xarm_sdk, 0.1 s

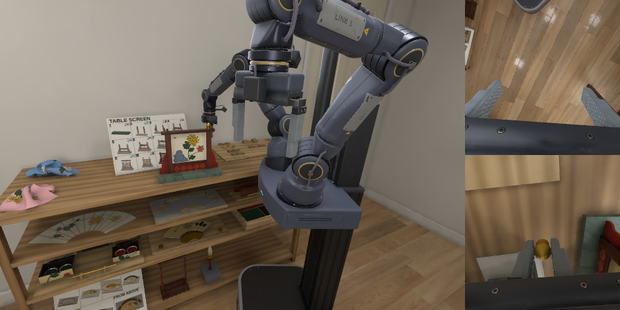R 420 -429 166, 0 -1 -100, -42 91 0, 22. L 259 459 416, 0 0 -100, -71 71 0, 110. Base. Camera 327 864 544, -3 -93 -36, -100 2 3
right.set_servo_cartesian([419.8, -428.9, 166.0, -179.8, -0.3, -155.4])
right.set_gripper_position(168)
left.set_servo_cartesian([258.9, 458.7, 415.6, 179.9, 0.0, -135.0])
left.set_gripper_position(850)
base.move(0.0, 0.0, 0.0)

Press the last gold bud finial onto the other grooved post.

right.set_servo_cartesian([448.6, -393.1, 199.4, -180.1, -0.8, -155.4])
right.set_gripper_position(146)
left.set_servo_cartesian([259.0, 458.8, 415.5, 179.9, 0.0, -135.0])
